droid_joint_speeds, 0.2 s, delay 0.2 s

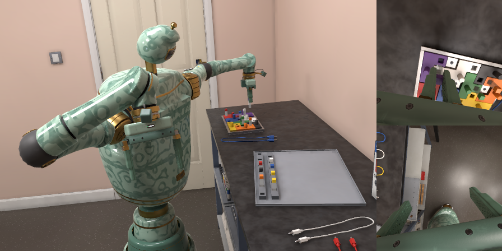R joints 158 83 -116 125 -139 143 -160, 367 -422 301, 23 -20 -95, -62 -78 1, 110. L joints 100 111 -92 55 124 -109 11, 128 800 112, 0 0 -100, 54 -84 0, 12. Torso joints 307. Base. Camera 887 -1104 702, -49 80 -33, 86 49 -9

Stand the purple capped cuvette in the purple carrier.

[0.00, 0.00, 0.00, 0.00, 0.00, 0.00, 0.00, 0.00, 0.10, -0.03, -0.43, -0.03, -0.03, 0.40, -0.19, 1.00, 0.000, 0.000, 0.000, 0.00]
